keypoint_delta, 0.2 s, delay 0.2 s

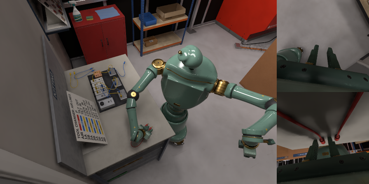R 93 1154 487, 53 66 54, -72 1 69, 28. L 608 873 229, 37 92 -13, -34 0 -94, 26. Base. Camera 2020, 0 80 60, 100 0 0

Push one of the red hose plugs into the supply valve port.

R500499500480501518520501480 L500500500 B500500500
